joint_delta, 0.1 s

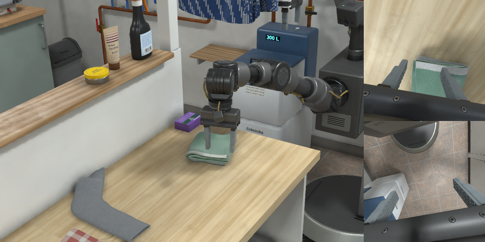R joints 159 -6 -121 67 66 107 -57, 313 51 207, 0 0 -100, 0 100 0, 110. L joints 162 51 107 28 -31 96 -6, 159 880 63, -2 6 -100, 97 25 -1, 66. Torso joints 368. Camera -604 2133 879, 52 -73 -44, -82 -57 -4

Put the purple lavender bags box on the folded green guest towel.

L500501500499500500501500
